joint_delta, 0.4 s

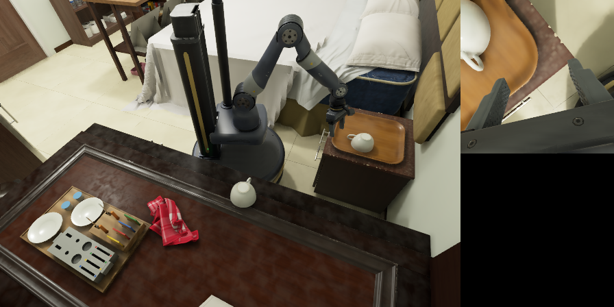R joints 5 35 96 -16 38 50, 518 -80 126, 19 -19 -96, -69 -72 1, 70. Torso joints 95. Base. Camera 153 -998 996, -13 64 -75, 99 11 -8

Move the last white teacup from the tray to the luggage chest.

R440587367539532410500 B500500500
